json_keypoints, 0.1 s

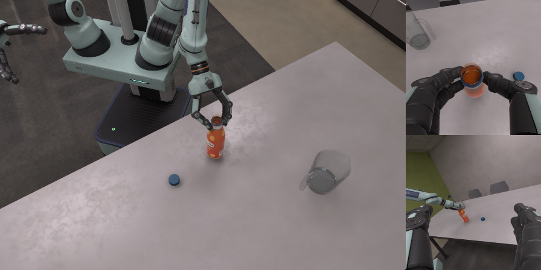R 492 -67 390, 29 96 -7, 86 -29 -42, 152, tips 0 -92 177, 15 90 178, -15 90 178. L 447 555 195, 51 44 -73, 65 -76 0, 31, tips 0 26 176, 15 -25 178, -15 -29 178. Camera 1088 688 1085, -54 -15 -83, -27 96 0
{"right": {"points": [458.2, -181.6, 398.4, 418.3, -42.1, 426.1, 566.6, -91.7, 353.8], "thumb": [0.0, -91.8, 176.7], "index": [15.2, 90.1, 178.2], "middle": [-15.2, 90.1, 178.2]}, "left": {"points": [385.4, 501.9, 283.0, 463.6, 535.9, 194.8, 430.7, 574.2, 194.8], "thumb": [0.0, 26.0, 176.0], "index": [15.2, -25.2, 177.7], "middle": [-15.2, -28.8, 177.6]}}

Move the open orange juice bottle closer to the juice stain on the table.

{"right": {"points": [458.1, -181.7, 398.4, 418.2, -42.2, 426.2, 566.5, -91.7, 353.8]}, "left": {"points": [384.5, 501.6, 278.7, 457.9, 541.2, 190.7, 434.4, 568.5, 190.7], "thumb": [0.0, 4.8, 167.8], "index": [15.2, -8.9, 172.2], "middle": [-15.2, -12.8, 173.1]}}
